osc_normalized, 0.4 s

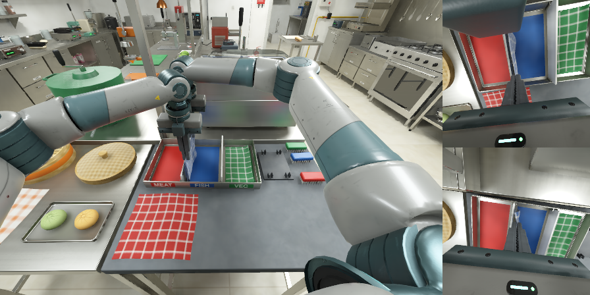R 710 -169 116, 1 1 -100, -44 -90 -1, 2. L 592 -111 115, 1 0 -100, -44 -90 -1, 2. Base. Camera 134 -37 547, 68 -32 -66, -42 -91 0

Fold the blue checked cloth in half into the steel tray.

[-0.032, -0.073, -0.077, 0.076, -0.029, -0.002, 1.00, -0.034, -0.071, -0.077, 0.074, -0.031, 0.000, 1.00, 0.000, 0.000, 0.000]
